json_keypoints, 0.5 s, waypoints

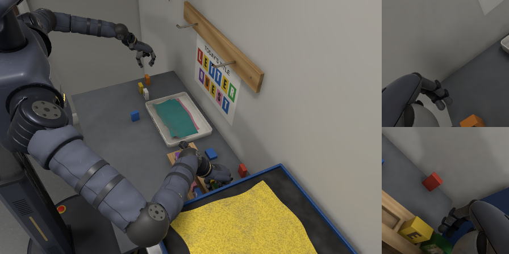R 540 -295 82, 2 -17 -99, 100 1 1, 31, tips 15 24 124, 24 70 126, 7 70 125, -10 40 65, -22 39 59. L 522 475 121, 0 0 -100, -100 -5 0, 32, tips 15 -23 124, 24 -71 125, 6 -71 126, -10 -40 66, -21 -39 59. Base. Camera 179 -794 1011, 30 63 -72, 92 -40 4
{"right": {"points": [538.3, -274.8, 200.7, 514.8, -295.4, 82.1, 565.8, -294.9, 82.9], "thumb": [15.1, 23.7, 124.4], "index": [23.5, 69.7, 125.8], "middle": [6.5, 69.8, 125.2], "ring": [-9.9, 39.9, 65.0], "little": [-21.5, 39.4, 59.1]}, "left": {"points": [521.6, 475.5, 241.1, 495.7, 473.9, 121.1, 548.0, 476.7, 121.2], "thumb": [15.0, -23.3, 124.4], "index": [23.8, -70.7, 125.5], "middle": [6.4, -70.7, 125.6], "ring": [-9.7, -39.9, 65.7], "little": [-21.0, -39.0, 59.4]}, "base": [0.0, 0.0, 0.000]}

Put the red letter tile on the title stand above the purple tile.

{"right": {"points": [538.7, -273.7, 239.1, 515.1, -294.4, 120.5, 566.0, -293.9, 121.2], "thumb": [14.4, 22.9, 124.4], "middle": [6.5, 69.3, 125.2], "ring": [-9.9, 39.9, 65.7], "little": [-21.3, 39.4, 59.3]}, "left": {"points": [521.4, 475.4, 241.1, 495.7, 473.8, 121.0, 547.4, 476.6, 121.1], "thumb": [15.1, -23.3, 124.4], "index": [23.8, -70.5, 125.1], "middle": [6.4, -70.8, 125.6], "ring": [-9.8, -40.0, 65.4], "little": [-20.8, -39.0, 59.5]}, "base": [0.1, 0.0, 0.000]}
